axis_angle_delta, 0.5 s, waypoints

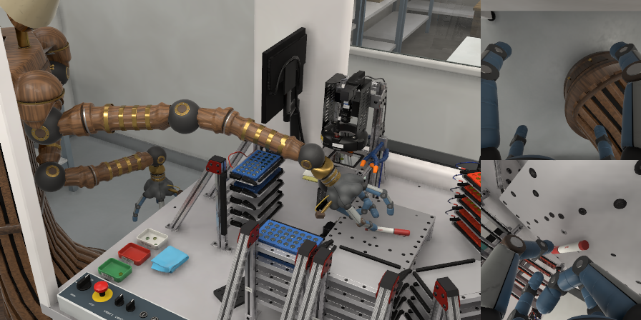R 1038 -679 935, 63 -34 -70, 47 88 0, 51, tips 0 -30 179, -26 0 114, 0 40 181, -60 0 179. L 440 13 587, 0 0 -100, 0 -100 0, 195, tips 0 110 179, 110 0 179, 0 -110 179, -110 0 179. Camera 320 -1953 1950, 20 85 -49, 97 -23 -1

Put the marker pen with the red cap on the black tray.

right position: 1.3 1.0 -0.2; rotation: 0.09 -0.06 0.99 3.4; gripper: 4.0; thumb: 0.0 0.0 0.0; index: 0.0 0.0 0.0; middle: 0.0 -1.0 -0.2; ring: 0.0 0.0 0.0
left position: 0.0 0.0 0.0; rotation: -0.13 -0.98 -0.12 0.1
